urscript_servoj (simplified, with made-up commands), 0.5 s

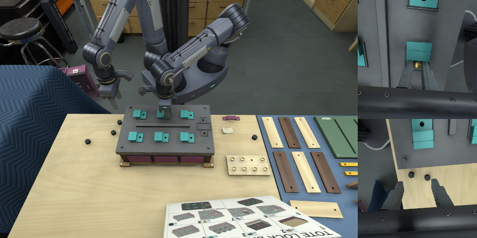R joints 69 -20 -2 124 -8 57 -121, 122 -453 202, 0 0 -100, 81 -59 0, 50. L joints -52 70 33 67 -39 74 -36, 259 -294 148, -1 0 -100, -81 58 0, 14. Torso joints 529. Base. Camera 692 -527 770, -49 33 -81, 57 82 -1
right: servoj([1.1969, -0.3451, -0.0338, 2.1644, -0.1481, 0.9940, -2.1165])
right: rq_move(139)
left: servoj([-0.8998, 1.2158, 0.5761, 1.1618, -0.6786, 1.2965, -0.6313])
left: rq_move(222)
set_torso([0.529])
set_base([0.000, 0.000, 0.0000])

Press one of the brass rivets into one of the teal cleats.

right: servoj([1.1971, -0.3448, -0.0340, 2.1655, -0.1483, 0.9928, -2.1166])
left: servoj([-0.9012, 1.2133, 0.5745, 1.1671, -0.6827, 1.2893, -0.6272])
left: rq_move(192)
set_base([0.000, 0.000, -0.0003])
